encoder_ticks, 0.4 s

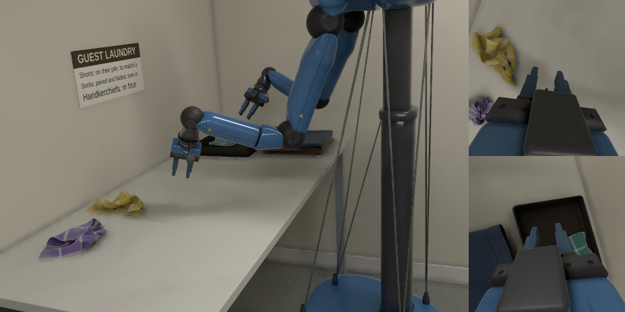R joints 30 23 89 44 -103 -106, 586 -333 174, 39 56 -73, 91 -13 39, 34. L joints 28 14 98 23 -96 -89, 552 369 117, 40 -22 -89, -86 -43 -28, 36. Torso joints 728. Base. Camera -262 1768 601, 39 -88 -27, -92 -38 -8
2388,2309,3062,2547,880,846,34,2367,2209,3164,2309,958,1038,36,728,0,0,2048

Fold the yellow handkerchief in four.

2365,2307,3006,2671,842,911,37,2434,2225,3120,2347,1001,1156,32,728,0,0,2048
